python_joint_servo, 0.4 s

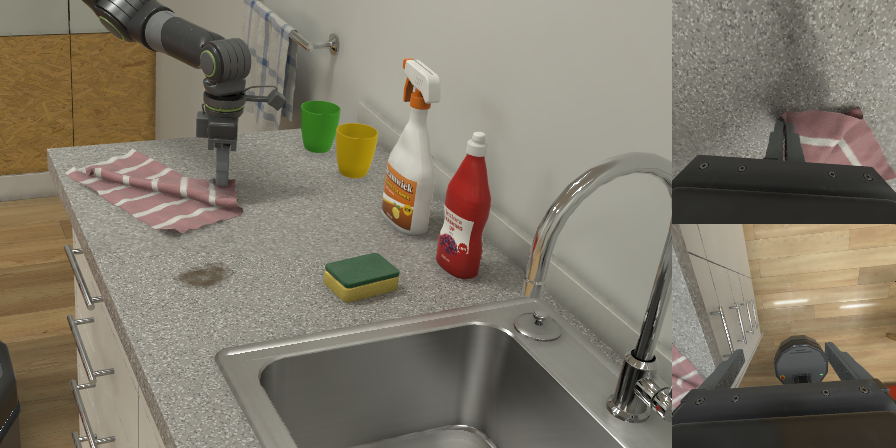R joints 69 -22 34 0 -99 34, 613 114 1051, 0 0 -100, 0 -100 0, 110. L joints 27 45 57 40 -91 53, 527 568 931, 1 1 -100, 94 -35 0, 2. Torso joints 854. Camera 1968 67 1643, -79 40 -46, 41 91 9
right.servo_j([1.212, -0.387, 0.593, -0.004, -1.728, 0.590])
right.gripper.move(0.110)
left.servo_j([0.479, 0.779, 0.989, 0.697, -1.590, 0.930])
left.gripper.move(0.002)
torso.move(0.854)

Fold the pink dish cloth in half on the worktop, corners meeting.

left.servo_j([0.457, 0.823, 1.180, 0.738, -1.711, 0.790])
left.gripper.move(0.000)
